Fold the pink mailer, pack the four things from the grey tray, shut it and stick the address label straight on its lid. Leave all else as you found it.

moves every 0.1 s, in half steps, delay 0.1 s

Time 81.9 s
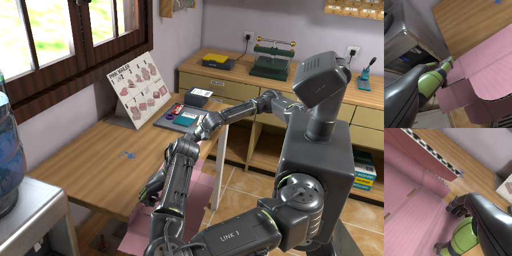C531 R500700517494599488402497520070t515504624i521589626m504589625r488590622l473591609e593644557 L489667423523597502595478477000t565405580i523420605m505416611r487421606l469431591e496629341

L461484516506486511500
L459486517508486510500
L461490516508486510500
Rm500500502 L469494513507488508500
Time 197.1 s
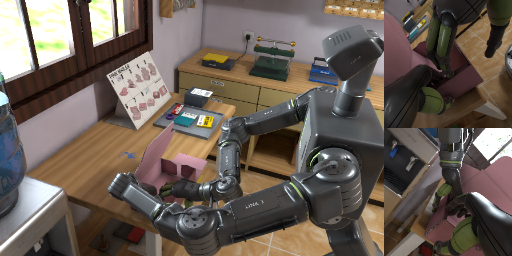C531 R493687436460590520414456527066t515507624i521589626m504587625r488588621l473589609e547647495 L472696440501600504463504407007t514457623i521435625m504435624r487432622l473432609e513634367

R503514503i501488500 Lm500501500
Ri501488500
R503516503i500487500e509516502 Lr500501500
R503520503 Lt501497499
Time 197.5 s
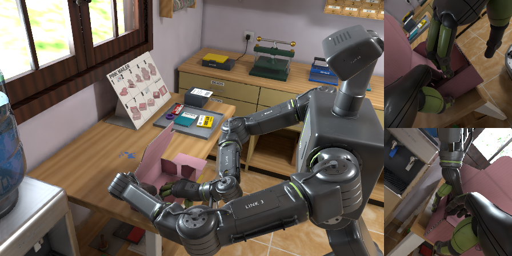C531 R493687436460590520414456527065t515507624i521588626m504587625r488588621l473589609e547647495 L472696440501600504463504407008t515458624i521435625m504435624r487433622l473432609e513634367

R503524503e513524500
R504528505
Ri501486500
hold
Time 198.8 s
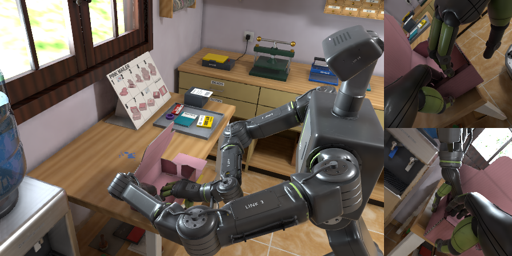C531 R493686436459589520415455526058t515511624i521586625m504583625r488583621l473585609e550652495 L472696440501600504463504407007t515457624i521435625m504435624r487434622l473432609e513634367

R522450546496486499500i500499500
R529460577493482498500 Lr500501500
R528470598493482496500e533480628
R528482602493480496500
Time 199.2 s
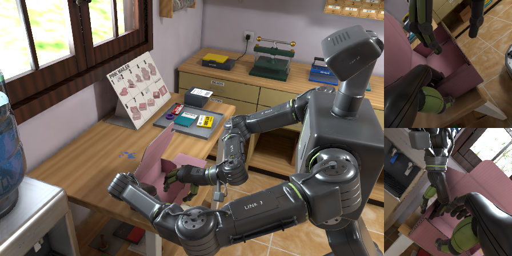C531 R497677445458590513412456519055t515512624i521582626m504582625r488583622l473585609e552650510 L472696439501600504463504407007t515457624i521435625m504435624r487434622l473432609e513634367

R523488600496476499500
R519494594497472505500e578466625
R512498592498470509500
R509502595500468508500
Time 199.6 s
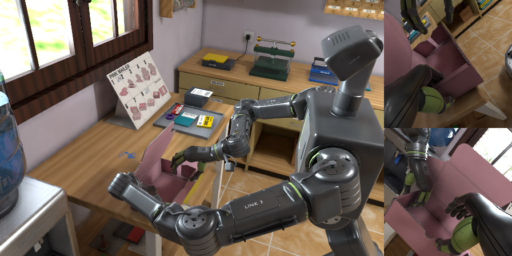C531 R501674466456590503410456505055t515512624i521582626m504582625r488583622l473585609e565644538 L472696440501600504463504407007t515457624i521435625m504435624r487434622l473432609e513634367

R504504593500468508500e603450589
R498504586498468509500
R487518579496468509500
R483538570496470509500
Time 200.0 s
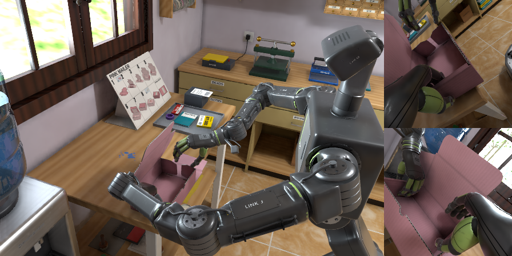C531 R502675485451587492414451484055t515512624i521582626m504582625r488583622l473585609e587634557 L472696440501600504463504407007t515457624i521435625m504435624r487434622l473432609e513634367

R488548545498480507500
R496544516
R499528498500498500500
R501508496
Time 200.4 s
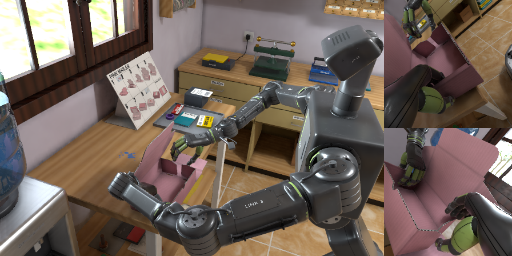C531 R499684495449585483420447473055t515512624i521582626m504582625r488583622l473585609e596636560 L472696440501600504463504407007t515457624i521435625m504435624r487434622l473432609e513634367

hold
hold
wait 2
R501498498 Lm501501500
R501498496
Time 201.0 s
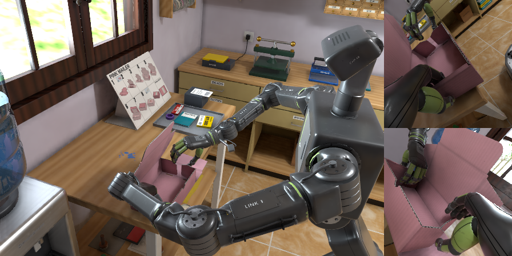C531 R499686495450585483420447472055t515512624i521582626m504582625r488583622l473585609e596637560 L472696440501600504463504407007t515457624i521435625m504435624r487434622l473432609e513634367

Lt500498499
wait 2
Lt500496499i499502500m500502500r500501500
Lt501491497i499505499m500503499r500502499
Lt501487495i499507498m500504499
Lt501487495m500504498
Li500507498m500505498
hold
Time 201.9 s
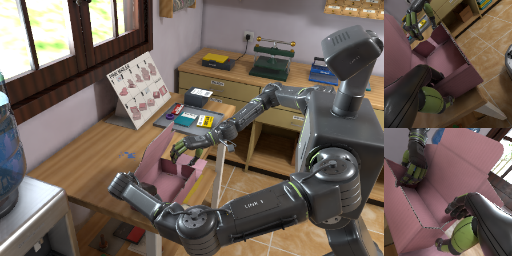C531 R499686495450585483420447472055t515512624i521582626m504582625r488583622l473585609e596637560 L472696440501600504463504407005t515456623i521436625m504436624r487435621l473432609e513634367

R501498498
R496496493502498499500
R491496484501494498500
R488494472501488496500
R486496467501480496500
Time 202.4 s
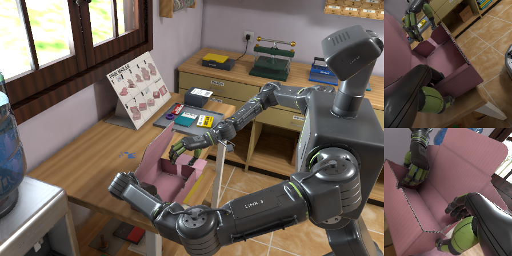C531 R497685492451585482420448469055t515512624i521582626m504582625r488583622l473585609e594636560 L472696440501600504463504407005t515456623i521436625m504436624r487435621l473432609e513634367

R485496463501474498500
R487496462500470500500
R495496462500470500500
R501496460500470500500
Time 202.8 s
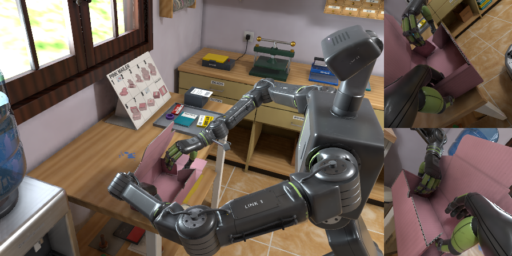C531 R494685483458586472428450452055t515512624i521582626m504582625r488583622l473585609e584630557 L472696440501600504463504407005t515456623i521436625m504436624r487435621l473432609e513634367

R507496460500468500500
R510496464500468500500
R514498469500470500500
R516498470500472500500
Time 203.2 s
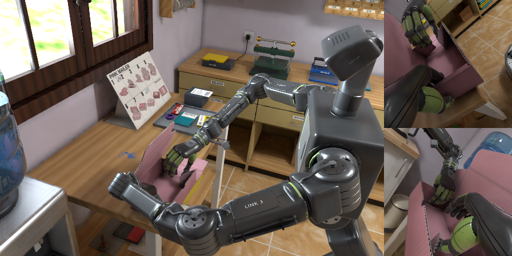C531 R496685476464586464440450438055t515512624i521582626m504582625r488583622l473585609e578626556 L472696440501600504463504407005t515456623i521437625m504436624r487435621l473432609e513634367

R517498478500476500500
R514498485500482500500
R508498493500490500500
hold
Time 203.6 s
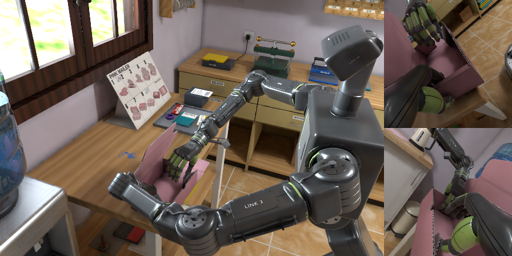C531 R499685472470586459451450429055t515512624i521582626m504582625r488583622l473585609e574622554 L472696440501600504463504407005t515456623i521437625m504436624r487435621l473432609e513634367

Rt501500500
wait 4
Lt502488496m500506498
Rt501500500
hold
hold
R497498505500508500500
R491496511500516500500
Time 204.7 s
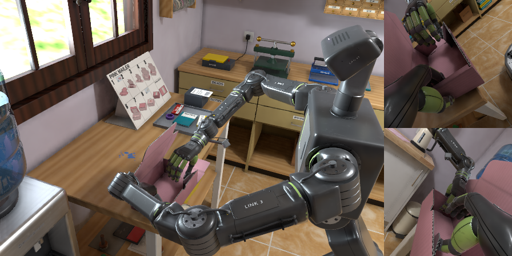C531 R499685472471586459451450429055t515512624i521582626m504582625r488583622l473585609e573622554 L472696440501600504463504407005t515456624i521437625m504436624r487435621l473432609e513634367

R487488520500524500500
R486480529500532500500
R488470537500534500500
R491462542500532500500
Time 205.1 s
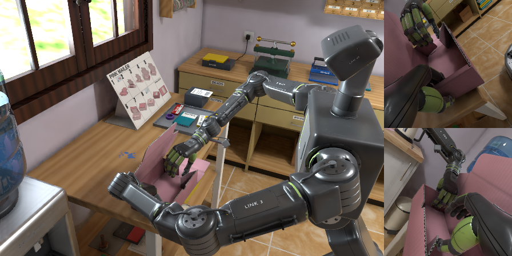C531 R496683476464586465440450438055t515512624i521582626m504582625r488583622l473585609e577623556 L472696440501600504463504407005t515456624i521437625m504436624r487435621l473432609e513634367

R503466545497524503500 L502498499500502500500
R519478544495510506500 L501498498500504500500
R544492543492492509500t499500500 L501496498500506500500
R568496541489478514500 L502496499500506500500
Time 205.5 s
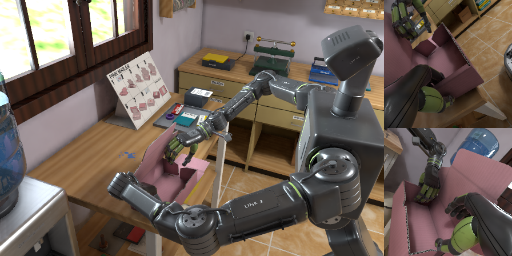C531 R496677486457585470431448450055t516512624i521582626m504582625r488583622l473585609e586623560 L472696440501600504461504408005t515456624i521437625m504436624r487435621l473432609e513634367

R590502538487472514500 L502498499500508500500t502488495m500507497r500501500
R600502536487470514500e596518516 L502498499500508500500
R599504532489472512500 L502498499500508500500
R593508527489476512500 L502498499500508500500
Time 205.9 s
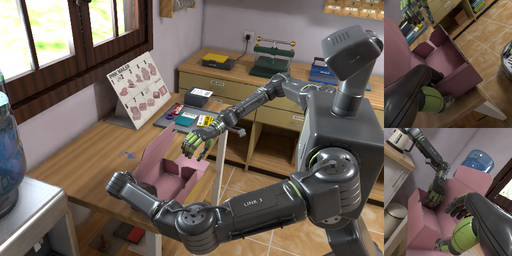C531 R513676494456578455446437444055t515512624i521582626m504582625r488583622l473585609e606627565 L472696440501600504457504410005t515456624i521436625m504437624r487435621l473432609e512634369

R591522519486484510500 L501500498500506500500
R594538514486492510500 L501498498500504500500
R589552512486494510500
R578562511486494508500 L502498499498502501500
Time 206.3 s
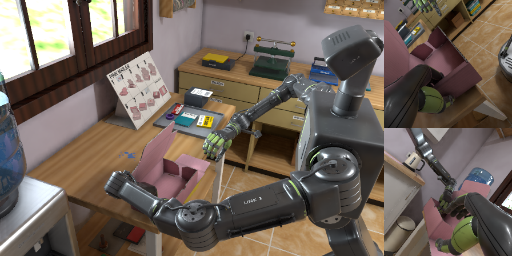C531 R533681499456569443459428444055t515512624i521582626m504582625r488583622l473585609e621627566 L472696440502600504453504412005t515456624i521436625m504437624r487436621l473432609e512634371

R559570508488494508500
R536574502490496507500
R519582501490496507500
R511590501490496507500
